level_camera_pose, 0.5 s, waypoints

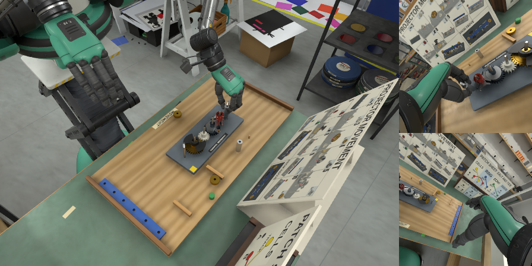R -202 399 446, 0 100 0, 71 0 -70, 96, tips 15 -12 123, 21 106 124, 4 106 125, -13 107 122, -28 104 102. L 94 658 615, 3 100 -3, -77 4 63, 6, tips 15 -35 124, 24 -57 126, 6 -55 125, -10 -40 64, -21 -39 58. Base. Camera 724, 1 79 61, 100 -1 0
R449600362500600500571500430096t500500500i500500500m500500500r500500500l500500500 L524665404503600497423504563006t500500500i500500500m500500500r500500500l500500500 B500500500

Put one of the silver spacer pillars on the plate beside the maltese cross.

L523664404503600497423504563010t500502500i500499500m500497501
